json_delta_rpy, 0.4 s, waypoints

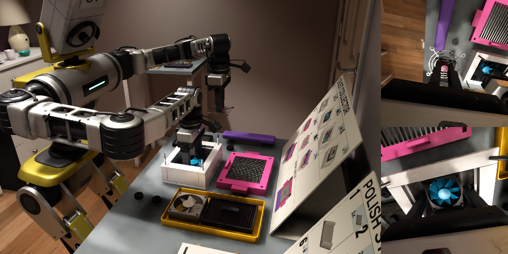R 380 52 835, 0 0 -100, 1 -100 0, 86. L 410 243 943, 0 0 -100, 1 -100 0, 16. Base. Camera 710 -734 1351, -35 83 -43, 93 36 -6

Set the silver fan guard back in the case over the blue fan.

{"right": {"position": {"x": 0.0, "y": 0.0, "z": 17.4}, "rotation": {"roll": 0.0, "pitch": -0.1, "yaw": 0.0}}, "left": {"position": {"x": -0.1, "y": -0.3, "z": 0.3}, "rotation": {"roll": 0.0, "pitch": -0.5, "yaw": 0.2}, "grip": 0.10}, "base": {"forward": 0.3, "left": 0.0, "turn_left": 0.0}}
